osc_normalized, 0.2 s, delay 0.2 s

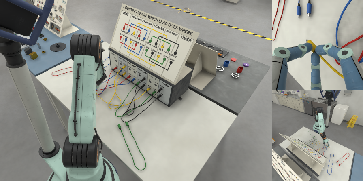R 343 455 61, 19 63 -75, -26 -71 -66, 9, tips 0 -20 147, 8 -1 142, -9 -1 142. Base. Camera -130 -355 925, 52 46 -72, 66 -75 0

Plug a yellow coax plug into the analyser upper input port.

[0.150, -0.285, 0.093, -0.056, 0.050, -0.288, 0.87, 0.000, 0.000, 0.000, 0.000, 0.000, 0.000, 0.000, 0.000, 0.000, 0.000, 0.000, 0.000]
